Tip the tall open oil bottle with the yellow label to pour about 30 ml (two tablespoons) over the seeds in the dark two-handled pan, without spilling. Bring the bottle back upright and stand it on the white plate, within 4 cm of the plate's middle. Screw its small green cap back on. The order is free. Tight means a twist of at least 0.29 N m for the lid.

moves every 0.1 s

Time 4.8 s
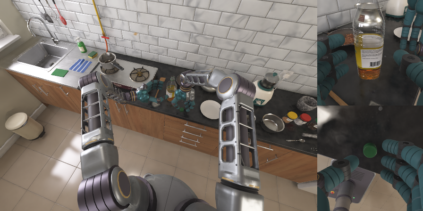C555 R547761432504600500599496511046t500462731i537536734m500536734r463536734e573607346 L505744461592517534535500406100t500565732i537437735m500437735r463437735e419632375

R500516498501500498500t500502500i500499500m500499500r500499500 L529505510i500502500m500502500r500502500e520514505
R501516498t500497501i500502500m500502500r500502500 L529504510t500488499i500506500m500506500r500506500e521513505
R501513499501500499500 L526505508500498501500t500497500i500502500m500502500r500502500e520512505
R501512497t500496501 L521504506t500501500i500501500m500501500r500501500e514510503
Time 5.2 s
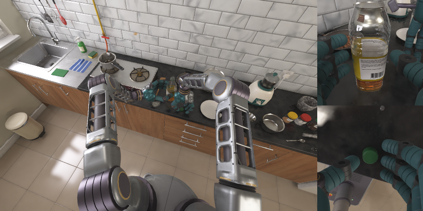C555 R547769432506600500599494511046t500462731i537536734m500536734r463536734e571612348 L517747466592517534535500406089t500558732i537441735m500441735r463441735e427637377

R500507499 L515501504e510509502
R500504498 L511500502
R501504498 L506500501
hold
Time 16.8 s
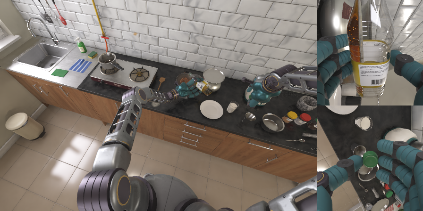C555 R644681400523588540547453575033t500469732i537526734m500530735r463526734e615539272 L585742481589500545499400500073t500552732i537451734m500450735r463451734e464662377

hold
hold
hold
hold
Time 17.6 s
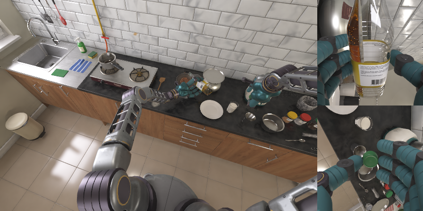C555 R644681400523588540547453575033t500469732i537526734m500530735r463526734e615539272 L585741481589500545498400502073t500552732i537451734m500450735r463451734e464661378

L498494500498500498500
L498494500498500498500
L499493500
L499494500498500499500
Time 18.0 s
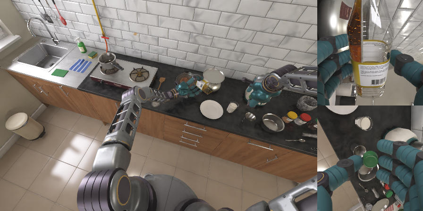C555 R644681400523588540547453575033t500469732i537526734m500530735r463526734e615539272 L585739482589499545496400505073t500552732i537451734m500450735r463451734e463661378

L498494500498500498500
L498493500498500498500
L498494499498500498500
hold
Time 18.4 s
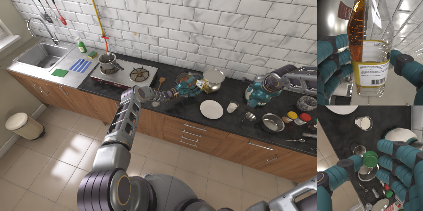C555 R644681400523588540547453575033t500469732i537526734m500530735r463526734e615539272 L585738482589498545493401508073t500552732i537451734m500450735r463451734e463660378

hold
L499497499
hold
hold
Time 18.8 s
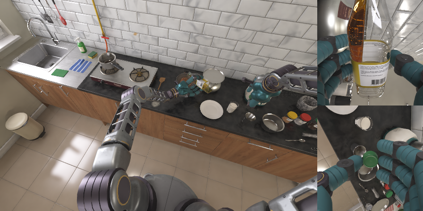C555 R644681400523588540547453575033t500469732i537526734m500530735r463526734e615539272 L585738482589498545493401508073t500552732i537451734m500450735r463451734e463660378

hold
hold
hold
hold
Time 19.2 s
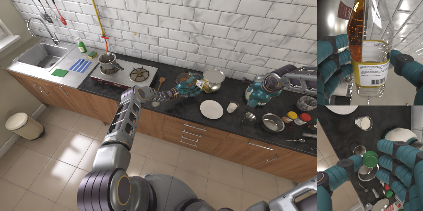C555 R644681400523588540547453575033t500469732i537526734m500530735r463526734e615539272 L585738482589498545493401508073t500552732i537451734m500450735r463451734e463660378

hold
hold
hold
hold
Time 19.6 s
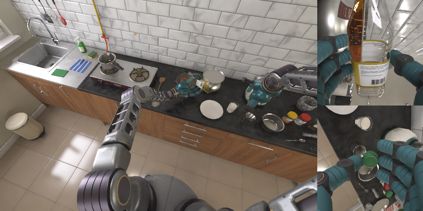C555 R644681400523588540547453575033t500469732i537526734m500530735r463526734e615539272 L585738482589498545493401508073t500552732i537451734m500450735r463451734e463660378

L499498499
L499501498502500502500
L500503498504500503500
L500504498505500503500
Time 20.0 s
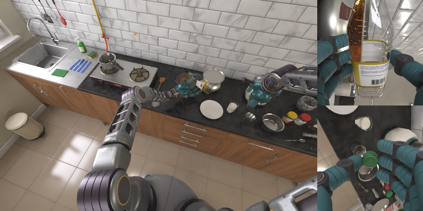C555 R644681400523588541547453575033t500469732i537526734m500530735r463526734e615539272 L585739482589499545496400505073t500552732i537451734m500450735r463451734e463661378

L500505498504500503500
L499504498504499503500
L499503498504499503500
hold
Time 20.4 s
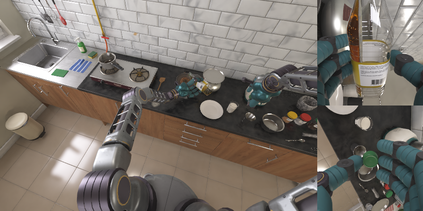C555 R644681400523588540547453575033t500469732i537526734m500530735r463526734e615539272 L585742482589500546501400498073t500552732i537451734m500450735r463451734e464662377

L498499499
hold
hold
hold
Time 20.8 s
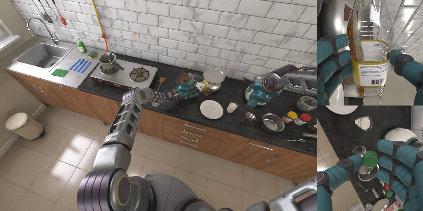C555 R644681400523588540547453575033t500469732i537526734m500530735r463526734e615539272 L585743482589500546501400499073t500552732i537451734m500450735r463451734e464662377

L500493497503501502500
L501490495507503504500e508496501
L502486493510504505500
L503485492512504506500
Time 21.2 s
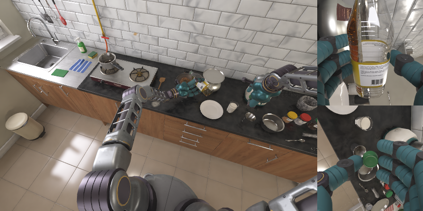C555 R644681400523588540547453575033t500469732i537526734m500530735r463526734e615539272 L586739480591501542508401487073t500552732i537451734m500450735r463451734e464659378

L503483491513505507500
L503482491514506507500
L503481491514506507500
L503482490514505508500
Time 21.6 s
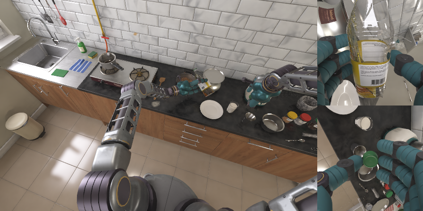C555 R644681400523588540547453575033t500469732i537526734m500530735r463526734e615539272 L588733476593504536518408465073t500552732i537451734m500450735r463451734e464650380

L503482490514505508500
L503481490514506507500
L503481491514507507500
L504483490514507508500
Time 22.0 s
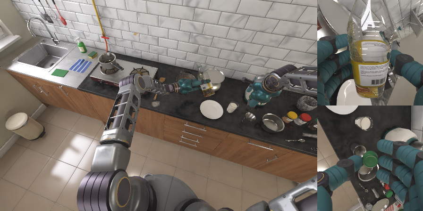C555 R644681400523588540547453575033t500469732i537526734m500530735r463526734e615539272 L590726472595509530525421444073t500552732i537451734m500451735r463451734e464640381

L504486488515506507500
L506490485515506505500
L507494483514507504500
L508498481514508503500e512503498
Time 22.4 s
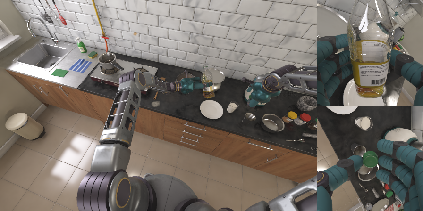C555 R644681400523588540547453575033t500469732i537526734m500530735r463526734e615539272 L593724466596512524526438426073t500552732i537451734m500451735r463451734e465633381

Re502504504 L508500481515507503500e513507499
L508502479515507503500
L508500479515508502500
L508501479515508502500
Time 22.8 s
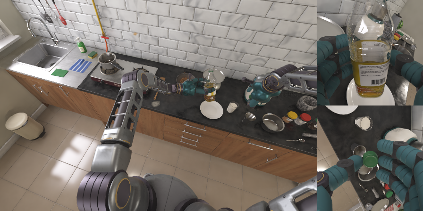C555 R644680400523588540547453575033t500469732i537526734m500530735r463526734e615539272 L597726457598512516520460411073t500552732i537451734m500451735r463451734e468633381

L508502480515507503500
R497498500 L508501479515507503500
R492501508497500502500 L508501479515508503500
R486504518493500505500 L509502478514508503500
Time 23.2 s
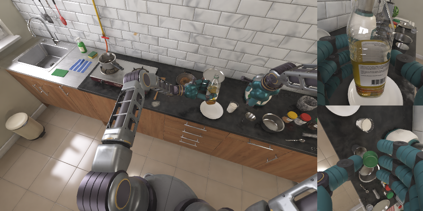C555 R642681403521590538548457576033t500469732i537526734m500530735r463526734e616541274 L601727449599515509511483402073t500552732i537451734m500451735r463451734e470632381

R480508528489500506500 L510508478514507503500
R476510533487500507500 L511514476513506503500
R473511535486500508500 L509521477508504501500
R473511534487500508500e498547560 L507524480503503500500
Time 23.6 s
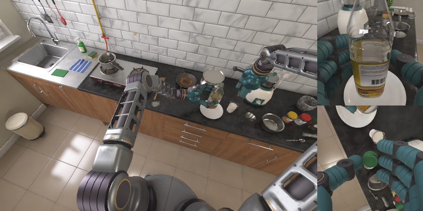C555 R632686415510598518552480583033t500469732i537526734m500531735r463526734e620555292 L606736439598518504504500400073t500552732i537451734m500451735r463451734e473634380

R475510532488500506500 L504523484
R477509529490500505500 L503517489e511520496
R480507523492500504500 L501515493
R485505517495500503500 L500513496
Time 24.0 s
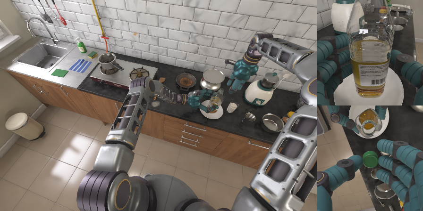C555 R623691426500600501553499585033t500469732i537526734m500531735r463526734e615575314 L608745434598517503503500400073t500552732i537451734m500451735r463451734e476642379

R492503509498500501500e494527521 L499507498
Re500515509
hold
L499498498
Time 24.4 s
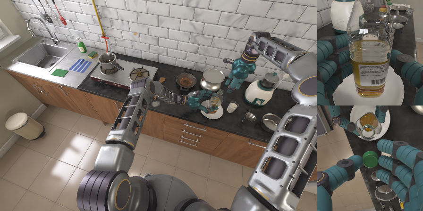C555 R622691428500600500553500585033t500469732i537526734m500531735r463526734e614580318 L608746435598517503503500400073t500552732i537451734m500451735r463451734e477644379

hold
R498499499
L499498499
R499498499
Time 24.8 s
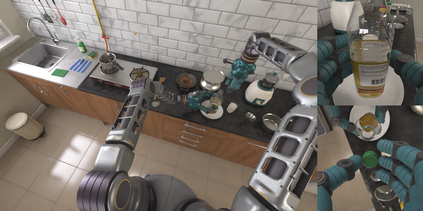C555 R622691428500600500553500585033t500469732i537526734m500531735r463526734e615579317 L608746435598517503503500400073t500552732i537451734m500451735r463451734e477644379

hold
hold
hold
hold
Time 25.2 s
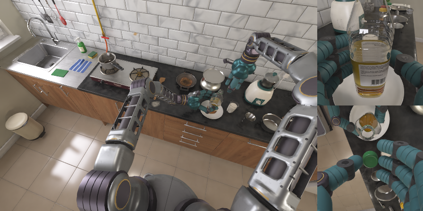C555 R622691428500600500553500585033t500469732i537526734m500531735r463526734e615579317 L608746435598517503503500400073t500552732i537451734m500451735r463451734e477644379

R487500504
R475503509
R471506511
R476508509 L498498499
